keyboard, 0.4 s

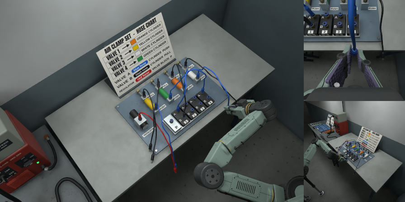R 321 1254 655, -39 79 47, 78 1 63, 13. Base. Camera 2236, -4 87 49, 100 5 0

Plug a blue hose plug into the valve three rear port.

> a75 r35 w37 i3 j2 x13
